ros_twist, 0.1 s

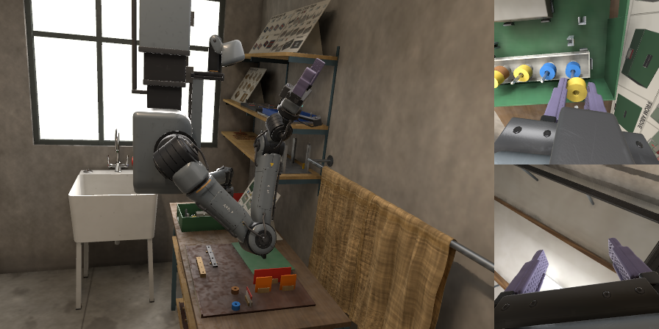R 396 -308 924, 26 -46 85, 53 80 27, 94. L 340 717 119, 0 0 -100, 99 -14 0, 30. Base. Camera 25 -1283 914, 20 95 -25, 98 -19 8

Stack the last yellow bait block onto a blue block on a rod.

right_twist: {linear: {x: 0.000, y: 0.000, z: 0.000}, angular: {x: 0.00, y: 0.00, z: 0.00}}
right_gripper: {position: 0.094}
left_twist: {linear: {x: 0.000, y: 0.000, z: 0.000}, angular: {x: 0.00, y: 0.00, z: 0.00}}
left_gripper: {position: 0.000}
cmd_vel: {linear: {x: -0.013, y: -0.001}, angular: {z: 0.00}}
